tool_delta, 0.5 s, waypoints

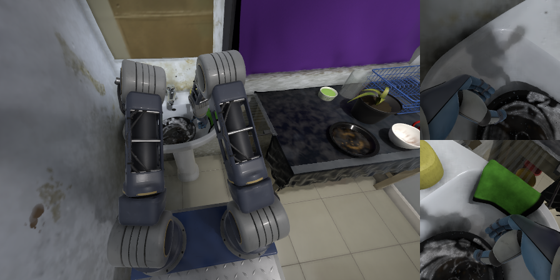R -78 672 616, -61 77 18, 79 60 12, 38, tips 13 14 104, 18 64 105, 4 65 105, -10 65 102. L -313 672 583, 53 77 35, 80 -60 10, 38, tips 13 -14 104, 17 -64 106, 4 -65 105, -10 -65 102. Camera 1462, 0 81 59, 100 0 0

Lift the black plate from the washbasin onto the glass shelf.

R487517544500500500475t500513500i500489500m500490500r500487500 L487480543500500500475t500489500i500514500m500511500r500512500
